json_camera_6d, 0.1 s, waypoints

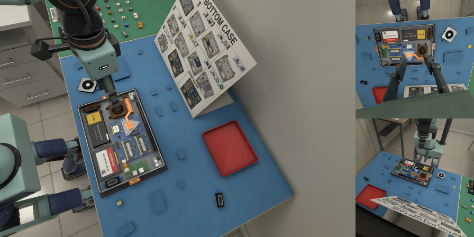R -191 -71 481, -16 42 90, -57 -78 26, 57. Camera 632, 8 -37 -92
{"arm": {"position": [-0.191, -0.071, 0.481], "rotation": [-0.804, 0.474, -0.359, -0.574, -0.776, 0.261], "gripper": 0.057}}

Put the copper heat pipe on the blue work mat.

{"arm": {"position": [-0.178, -0.055, 0.573], "rotation": [-0.543, 0.581, -0.606, -0.800, -0.578, 0.162], "gripper": 0.015}}
